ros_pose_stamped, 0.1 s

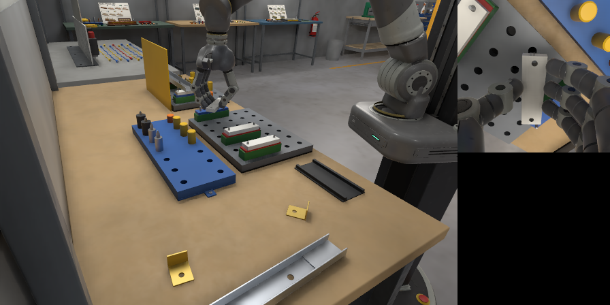R 604 -124 980, 2 -2 -100, 90 -44 3, 25, tips 0 -25 175, 30 23 178, 0 23 177, -30 23 178. Base. Camera 677 758 1282, -12 -87 -48, -99 12 3
pose: {position: {x: 0.6037, y: -0.1244, z: 0.9805}, orientation: {x: 0.849, y: 0.529, z: 0.005, w: 0.014}}
gripper: {position: 0.0250}
thumb: {thumb_x: 0.0000, thumb_y: -0.0253, thumb_z: 0.1752}
index: {index_x: 0.0303, index_y: 0.0231, index_z: 0.1777}
middle: {middle_x: 0.0000, middle_y: 0.0230, middle_z: 0.1775}
ring: {ring_x: -0.0303, ring_y: 0.0231, ring_z: 0.1777}
base: {forward: 0.0000, left: 0.0000, turn_left: 0.000}

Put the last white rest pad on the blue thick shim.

pose: {position: {x: 0.6103, y: -0.1555, z: 0.9809}, orientation: {x: 0.911, y: 0.413, z: 0.007, w: 0.016}}
gripper: {position: 0.0101}
thumb: {thumb_x: 0.0000, thumb_y: -0.0166, thumb_z: 0.1723}
index: {index_x: 0.0303, index_y: 0.0189, index_z: 0.1763}
middle: {middle_x: 0.0000, middle_y: 0.0185, middle_z: 0.1761}
ring: {ring_x: -0.0303, ring_y: 0.0189, ring_z: 0.1763}
base: {forward: 0.0001, left: 0.0000, turn_left: 0.000}
